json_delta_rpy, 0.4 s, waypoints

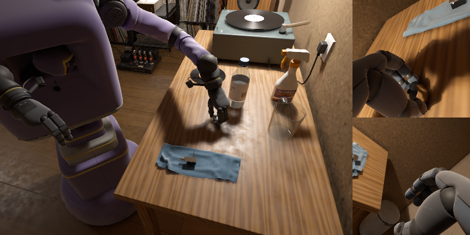R 417 -19 171, 30 15 -94, 85 40 34, 41, tips 17 12 106, 26 68 106, 7 68 106. L 451 473 17, 0 -1 -100, -100 -1 0, 27, tips 17 -18 106, 26 -61 107, 7 -61 107. Camera 883 89 566, -65 33 -69, 48 87 -4

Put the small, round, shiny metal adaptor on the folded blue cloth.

{"right": {"position": {"x": 0.7, "y": -0.4, "z": -0.5}, "thumb": {"thumb_x": -0.1, "thumb_y": 0.3, "thumb_z": 0.0}, "index": {"index_x": 0.0, "index_y": 0.4, "index_z": 0.0}, "middle": {"middle_x": 0.0, "middle_y": 0.0, "middle_z": -0.2}}, "left": {"position": {"x": 17.6, "y": -9.8, "z": 40.0}, "rotation": {"roll": -0.2, "pitch": -0.5, "yaw": -0.5}, "grip": 0.14, "thumb": {"thumb_x": 0.1, "thumb_y": -11.7, "thumb_z": -2.2}, "index": {"index_x": 0.0, "index_y": 8.1, "index_z": -2.2}, "middle": {"middle_x": 0.0, "middle_y": 4.1, "middle_z": -1.2}}}
